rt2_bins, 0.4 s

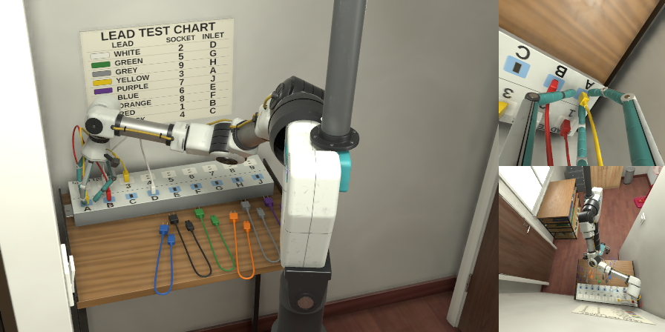R 591 -555 889, 23 7 -97, 92 31 24, 28, tips 0 -21 200, 18 10 200, -18 10 199. Base. Camera 132 1085 2116, 0 -83 -56, -100 -2 3

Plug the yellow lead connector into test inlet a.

0 128 128 129 128 128 128 233 128 137 126 118 122 125 138 123 125 128 128 128
